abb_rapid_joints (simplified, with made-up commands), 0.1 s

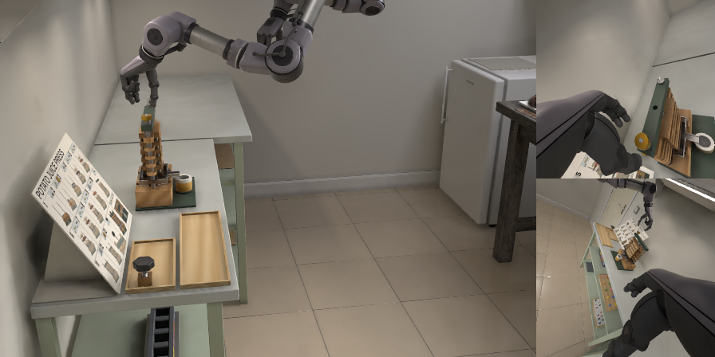R joints -16 50 129 72 -71 -40, 347 -301 328, 0 0 -100, 38 93 0, 96, tips 15 -10 124, 26 103 125, 5 104 125, -11 40 66, -27 37 59. L joints 13 30 98 42 -75 -15, 539 399 329, 0 -1 -100, -94 35 0, 54, tips 15 -12 124, 24 -81 125, 5 -81 125, -11 -40 66, -27 -38 59. Torso joints 710. Base. Camera -217 1913 757, 24 -90 -37, -97 -25 -2
T_ROB_R: MoveAbsJ [-15.7,50.2,129.1,71.8,-71.0,-40.1], v10, fine, tool0;
T_ROB_R: g_MoveTo 96.0;
T_ROB_R: Set_thumb [15.1,-10.0,123.7];
T_ROB_R: Set_index [25.7,103.3,125.2];
T_ROB_R: Set_middle [5.0,103.6,125.2];
T_ROB_R: Set_ring [-11.3,40.4,65.8];
T_ROB_R: Set_little [-27.0,37.5,59.5];
T_ROB_L: MoveAbsJ [13.4,30.3,98.2,41.7,-74.6,-15.3], v10, fine, tool0;
T_ROB_L: g_MoveTo 54.1;
T_ROB_L: Set_thumb [14.8,-12.1,124.3];
T_ROB_L: Set_index [23.6,-81.3,125.0];
T_ROB_L: Set_middle [5.0,-81.2,125.0];
T_ROB_L: Set_ring [-11.3,-40.3,65.9];
T_ROB_L: Set_little [-27.1,-37.7,59.4];
Set_torso [709.6];
Set_base [0.0,0.0,0.0];

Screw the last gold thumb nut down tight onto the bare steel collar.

T_ROB_R: MoveAbsJ [-15.5,49.8,129.1,71.7,-71.3,-40.1], v20, fine, tool0;
T_ROB_R: Set_thumb [15.0,-10.0,124.0];
T_ROB_R: Set_index [25.9,103.3,125.4];
T_ROB_R: Set_middle [5.0,103.8,125.2];
T_ROB_R: Set_ring [-11.4,40.4,65.9];
T_ROB_R: Set_little [-27.1,37.8,59.1];
T_ROB_L: MoveAbsJ [13.5,30.4,98.1,41.7,-74.6,-15.3], v10, fine, tool0;
T_ROB_L: Set_thumb [14.9,-11.9,124.3];
T_ROB_L: Set_index [23.9,-81.3,125.0];
T_ROB_L: Set_middle [5.0,-80.5,125.0];
T_ROB_L: Set_ring [-11.6,-40.9,65.1];
T_ROB_L: Set_little [-27.2,-37.7,58.9];
Set_base [1.0,1.1,0.1];
